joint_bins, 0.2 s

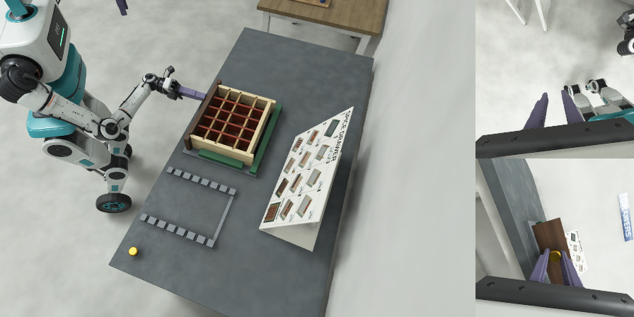R joints 35 7 -63 78 -56 -87 -155, 630 -148 51, 86 -50 0, -21 -36 91, 29. L joints -39 110 61 125 115 -97 47, 331 301 196, 0 0 -100, -9 -100 0, 34. Torso joints 354. Base. Camera 624 -1028 1021, 9 50 -86, 99 -17 0

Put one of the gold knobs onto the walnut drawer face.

128 128 128 128 128 129 128 1 128 128 128 128 128 128 128 68 128 128 128 128
